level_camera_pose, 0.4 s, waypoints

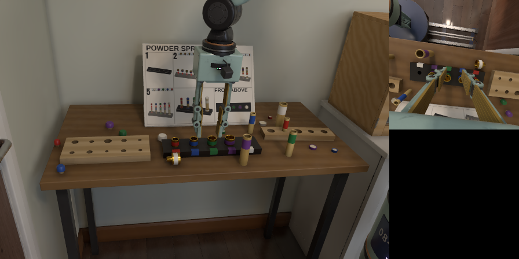R 74 467 856, -2 100 -1, -99 -2 -17, 51. Base. Camera 1368, 3 48 87, 100 -6 0
R518617464498600499401498483051 B500500500

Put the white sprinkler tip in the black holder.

R492625451500600500402500479051
